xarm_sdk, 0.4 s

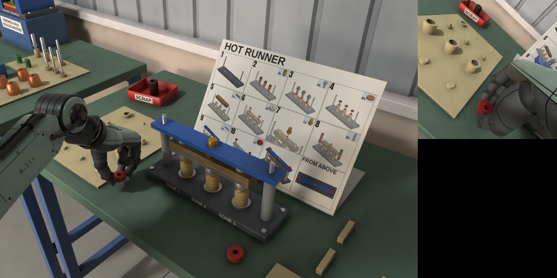R 269 308 40, 0 0 -100, 66 75 0, 23, tips 20 34 148, 31 77 150, 8 77 150, -13 50 69. Base. Camera 341 -407 597, 16 81 -56, 98 -20 -1
arm.set_servo_cartesian([269.2, 308.4, 39.8, -180.0, 0.0, 138.6])
arm.set_gripper_position(172)
arm.move_thumb(19.8, 34.4, 148.2)
arm.move_index(30.6, 76.7, 149.9)
arm.move_middle(8.0, 77.0, 149.7)
arm.move_ring(-13.3, 50.4, 68.5)
base.move(0.0, 0.0, 0.0)

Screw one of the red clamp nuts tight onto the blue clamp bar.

arm.set_servo_cartesian([269.3, 308.5, 42.6, -180.0, 0.0, 139.1])
arm.set_gripper_position(61)
arm.move_thumb(20.7, 43.2, 146.4)
arm.move_index(29.9, 71.7, 148.9)
arm.move_middle(8.0, 72.1, 147.7)
arm.move_ring(-13.3, 51.1, 67.2)
